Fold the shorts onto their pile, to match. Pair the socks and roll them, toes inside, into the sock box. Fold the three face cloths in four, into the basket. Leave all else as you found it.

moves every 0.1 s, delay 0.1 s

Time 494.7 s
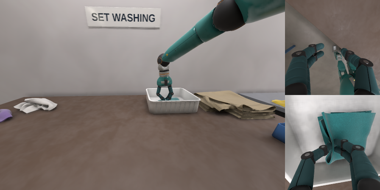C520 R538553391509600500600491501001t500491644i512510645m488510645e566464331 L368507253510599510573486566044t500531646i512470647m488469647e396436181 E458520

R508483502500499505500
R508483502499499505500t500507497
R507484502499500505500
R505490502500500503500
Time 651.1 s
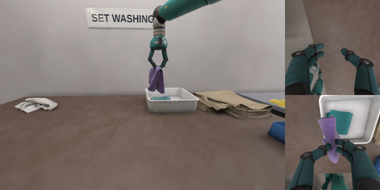C519 R522506390500600499600500504006t500490643i512513645m488514646e564447328 L370512277485598514515489598044t500531645i512470647m488470647e398441198 E458520

R493513513
R495514509
R497514504
R499515501
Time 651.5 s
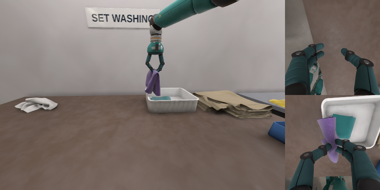C519 R519512394500600500600500504006t500490643i512513645m488514646e557452329 L370512277485598514515489598044t500531645i512470647m488470647e398441198 E458520

R500517500
R500518500
R500517500
R501515500
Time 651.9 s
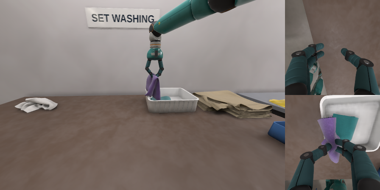C519 R519520394500600500600500504006t500490643i512513645m488514646e558455330 L370512277485598514515488598044t500531645i512470647m488470647e398441198 E458520

R503512500
R507510500
R511508500
R515507501
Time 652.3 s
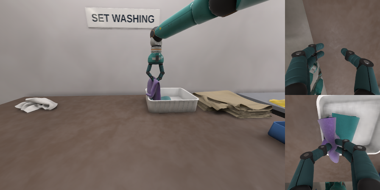C519 R522524394500600500600500504006t500490643i512513645m488514646e560456330 L370512277485598514515488598044t500531645i512470647m488470647e398441198 E458520

R517507501
R518507501
R519507501
R518507501
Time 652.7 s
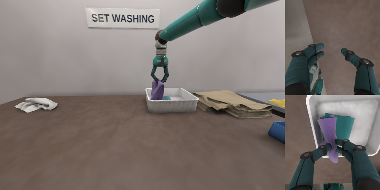C519 R530528394500600500600500504006t500490643i512513645m488514646e566457330 L370512277485598514515488598044t500531645i512470647m488470647e398441198 E458520

R516508501
R513508500e507499499
R511508500
R509507500
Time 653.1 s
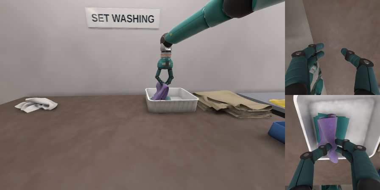C519 R536531395500600500600500504006t500490643i512513645m488514646e570457330 L370512277485598514515488598044t500531645i512470647m488470647e398441198 E458520

R508507500
R505504501
R503502500
R501501500
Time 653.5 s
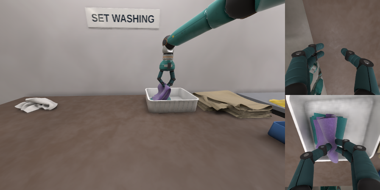C519 R538533395500600500600500504006t500490643i512513645m488514646e571458329 L370513277485598514515489598044t500531645i512470647m488470647e398441198 E458520

hold
hold
hold
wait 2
R497494500
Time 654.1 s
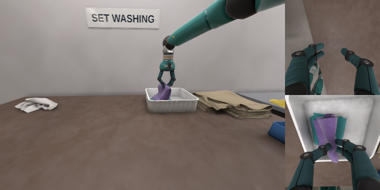C519 R538533395500600500600500504006t500490643i512513645m488514646e571458329 L370512277485598514515489598044t500531645i512470647m488470647e398441198 E458520

R493489500
R489485499
R486485499
R485488499
